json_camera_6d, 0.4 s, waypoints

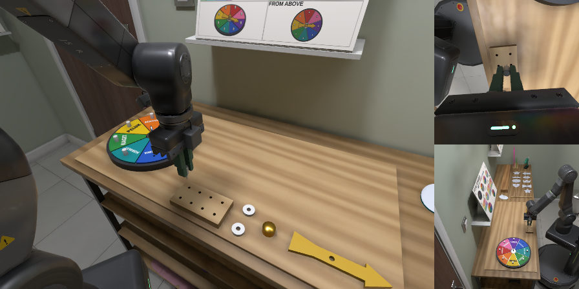R -71 53 488, 5 80 60, 51 -54 67, 12. Base. Camera 444, -5 -79 -61
{"arm": {"position": [-0.071, 0.053, 0.488], "rotation": [-0.857, -0.273, 0.437, 0.513, -0.539, 0.668], "gripper": 0.012}, "base": [0.000, 0.000, 0.000]}

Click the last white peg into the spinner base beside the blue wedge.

{"arm": {"position": [-0.166, 0.004, 0.587], "rotation": [-0.858, -0.281, 0.431, 0.512, -0.540, 0.668], "gripper": 0.000}, "base": [0.000, 0.000, 0.000]}
